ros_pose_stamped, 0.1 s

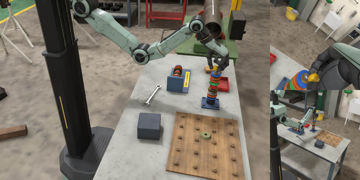R 803 -55 244, -1 1 -100, 100 -4 -1, 18, tips 20 37 148, 31 73 150, 8 74 149, -13 52 68. Base. Camera 675 -1280 894, -21 80 -56, 97 24 -2
pose: {position: {x: 0.8028, y: -0.0546, z: 0.2438}, orientation: {x: -0.720, y: -0.694, z: 0.000, w: 0.009}}
gripper: {position: 0.0175}
thumb: {thumb_x: 0.0202, thumb_y: 0.0370, thumb_z: 0.1484}
index: {index_x: 0.0309, index_y: 0.0735, index_z: 0.1499}
middle: {middle_x: 0.0078, middle_y: 0.0739, middle_z: 0.1495}
ring: {ring_x: -0.0135, ring_y: 0.0515, ring_z: 0.0678}
base: {forward: 0.0000, left: 0.0000, turn_left: 0.000}

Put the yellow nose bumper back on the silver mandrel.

pose: {position: {x: 0.8122, y: -0.0445, z: 0.2427}, orientation: {x: -0.720, y: -0.693, z: -0.004, w: 0.006}}
gripper: {position: 0.0029}
thumb: {thumb_x: 0.0209, thumb_y: 0.0468, thumb_z: 0.1464}
index: {index_x: 0.0300, index_y: 0.0687, index_z: 0.1486}
middle: {middle_x: 0.0076, middle_y: 0.0683, middle_z: 0.1474}
ring: {ring_x: -0.0134, ring_y: 0.0513, ring_z: 0.0682}
base: {forward: 0.0001, left: 0.0000, turn_left: 0.000}
